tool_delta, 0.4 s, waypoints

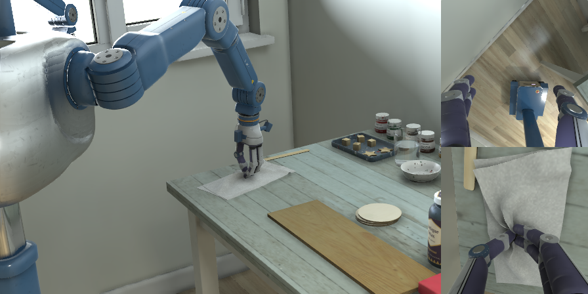R 20 737 1824, -7 99 8, 64 11 -76, 0, tips 0 -7 147, 12 6 147, -12 6 148. L -484 530 2032, 0 100 0, 95 0 -31, 126, tips 0 75 145, 12 -74 147, -12 -74 147. Camera 759, -3 34 94, 100 8 0

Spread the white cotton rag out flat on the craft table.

R500510465491500501501t500514493i500491496m500490495 L500500500500500500500
